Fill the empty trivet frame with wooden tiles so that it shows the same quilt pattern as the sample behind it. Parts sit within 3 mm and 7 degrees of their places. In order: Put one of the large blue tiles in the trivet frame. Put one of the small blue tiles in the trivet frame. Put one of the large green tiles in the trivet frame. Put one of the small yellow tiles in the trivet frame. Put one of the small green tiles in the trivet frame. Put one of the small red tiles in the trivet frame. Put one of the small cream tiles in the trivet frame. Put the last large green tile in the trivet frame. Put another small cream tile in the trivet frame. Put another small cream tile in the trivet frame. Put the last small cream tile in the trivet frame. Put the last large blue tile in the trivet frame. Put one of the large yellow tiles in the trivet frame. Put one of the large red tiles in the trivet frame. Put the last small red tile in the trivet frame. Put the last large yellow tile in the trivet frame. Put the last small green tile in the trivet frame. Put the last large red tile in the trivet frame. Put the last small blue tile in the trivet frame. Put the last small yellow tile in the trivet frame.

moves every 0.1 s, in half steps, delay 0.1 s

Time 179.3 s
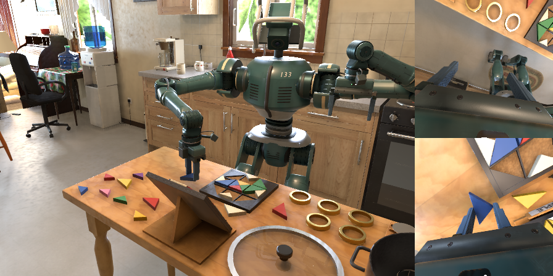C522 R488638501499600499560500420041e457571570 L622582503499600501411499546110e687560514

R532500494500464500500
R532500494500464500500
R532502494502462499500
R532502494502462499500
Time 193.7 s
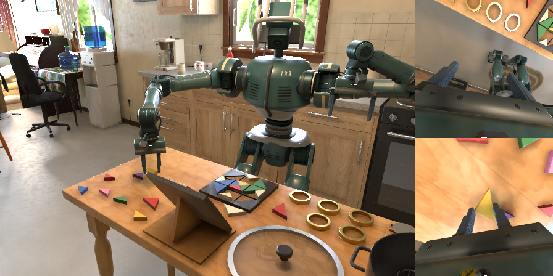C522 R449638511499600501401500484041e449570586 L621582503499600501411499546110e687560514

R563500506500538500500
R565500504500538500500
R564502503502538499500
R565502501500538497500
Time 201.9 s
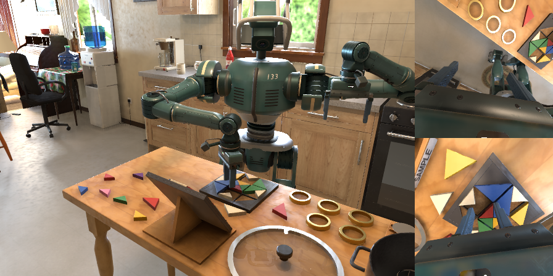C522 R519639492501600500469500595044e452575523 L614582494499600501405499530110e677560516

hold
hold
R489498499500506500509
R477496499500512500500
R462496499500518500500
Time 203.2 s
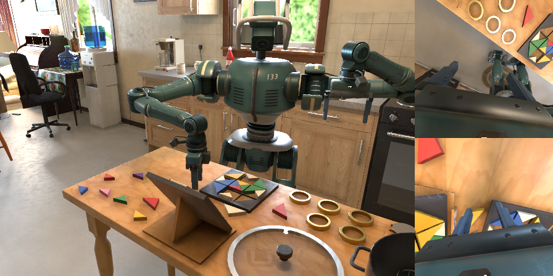C522 R490638488501600500521500598053e436574538 L614582494499600501405499530110e677560516

R426504482501538502500
R425502481500538500500
R428500478500538500500e486490520
R428498475498538501500
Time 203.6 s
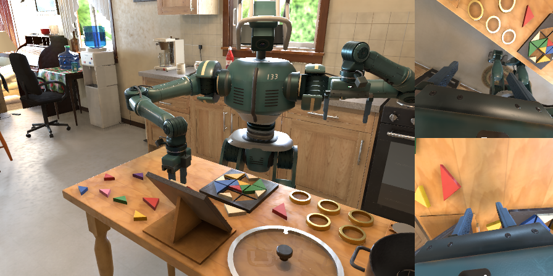C522 R474638484501600500549499587053e432574545 L614582494499600501405499530110e677560516

R432498474498538501500
R439504476500536500500
R450512480500528500500
R464522483500520500500
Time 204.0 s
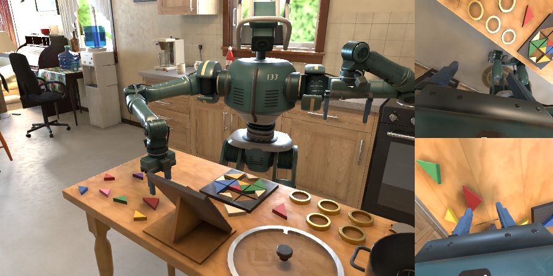C522 R460639479501600500570499571053e430573547 L614582494499600500405499530110e677560516

R475528490498514501500
R488530495498508501500
R496528498
R500524500
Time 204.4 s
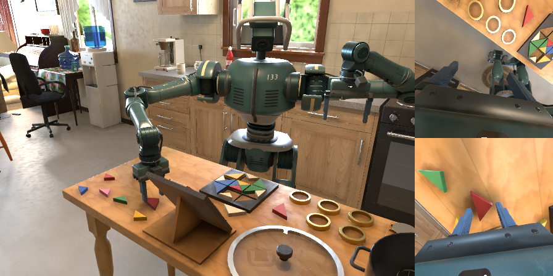C522 R455645477501600499577500564053e431575547 L614582494499600500405499530110e677560516

R500516500
R498508501
hold
hold
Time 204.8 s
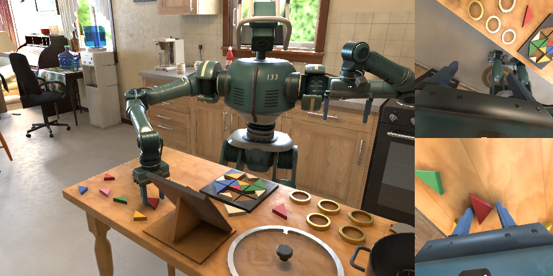C522 R455647477501600499576500564053e431577547 L614582494499600501405499530110e677560516

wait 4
R500500500500500500497
hold
R500500500500500500497
hold
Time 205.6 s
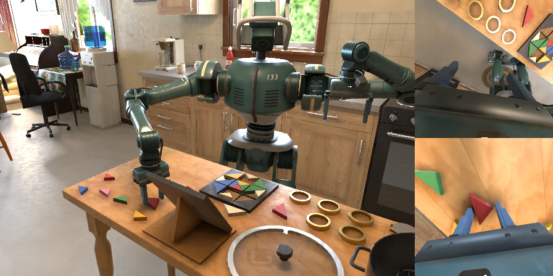C522 R455647477501600499576500564048e431577547 L614582494499600501405499530110e677560516

R500500500500500500497
hold
R500500500500500500497
hold
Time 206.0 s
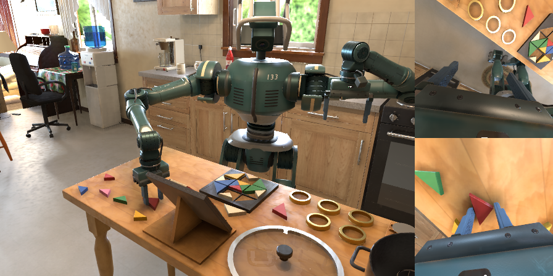C522 R455647477501600499576500564042e431577547 L614582494499600501405499530110e677560516

R500500500500500500497
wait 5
R500480500
R503460500
R510454505500496500500
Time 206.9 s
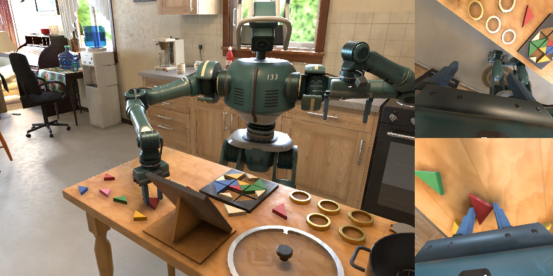C522 R455646478501600499576500564041e431576547 L614582494499600501405499530110e677560516

R521462511501490502500
R533472516500486500500
R546484519500482500500
R558494521502476499500
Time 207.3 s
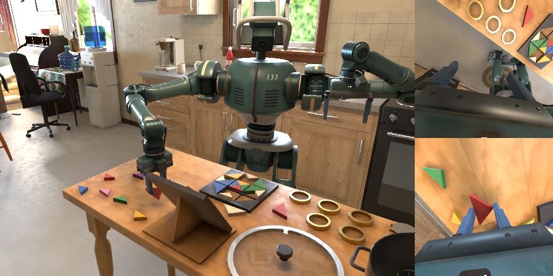C522 R460638480500600499572500569041e430573548 L614582494499600501405499530110e677560516

R567498521502472499500
R572500522500470500500
R572500519500470500500
R571500515500470500500e519496470
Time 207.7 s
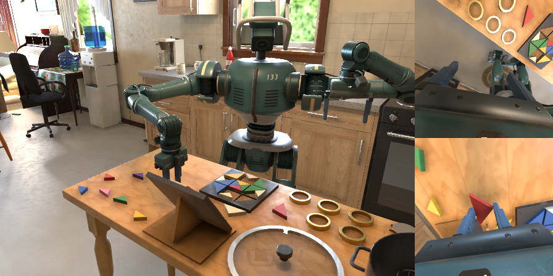C522 R473637484501600499557500582041e431574545 L614582494499600501405499530110e677560516

R574500512500470500500
R576498508500472500500
R578500507502472499500
R581500504502470499500
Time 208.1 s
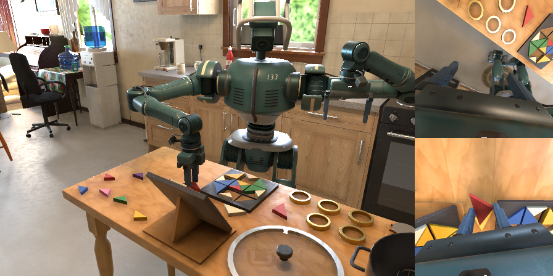C522 R489637487500600499538500593041e436573538 L614582494499600501405499530110e677560516

R582500500500470500500
R581500495500470500500
R581500493500470500500
R581502490500472500500
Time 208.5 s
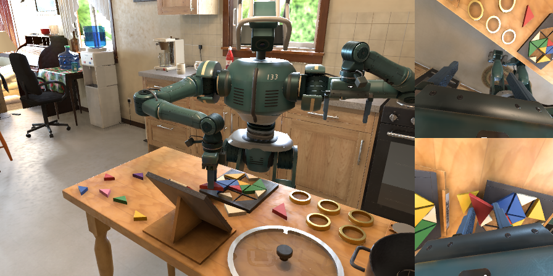C522 R507637486500600500516500599041e445575528 L614582494499600501405499530110e677560516

R584502487499472498500
R576504487499474498500
R563504487500478500500
R546508489500484500500
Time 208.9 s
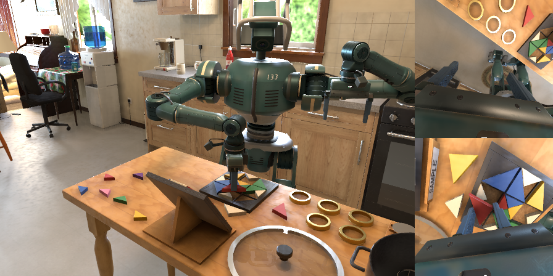C522 R524637484501600500495500600041e458576518 L614582494499600501405499530110e677560516

R532512491499490498500
R514514495499494498500e513500494
R504512499
R500510500500500500500
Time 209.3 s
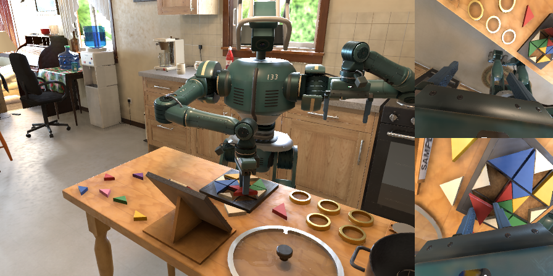C522 R531640482501600500486500599041e465577515 L614582494499600500405499530110e677560516

R500508503
hold
hold
hold
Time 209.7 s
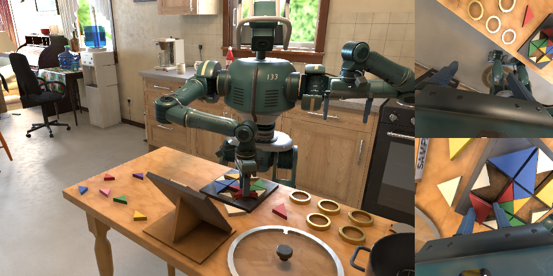C522 R531641482501600500486500599041e465577515 L614582494499600501405499530110e677560516

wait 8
R500502500
hold
R500504500
R500508500
R500510500
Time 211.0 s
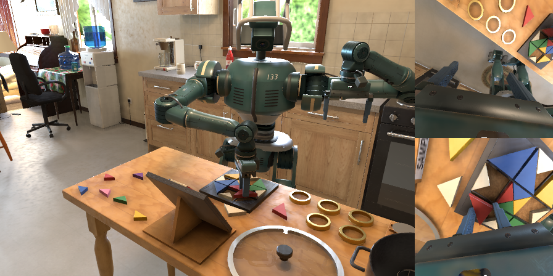C522 R531642482501600500486500599041e465577515 L614582494499600501405499530110e677560516

R498510501
R500508500
R500506500
hold
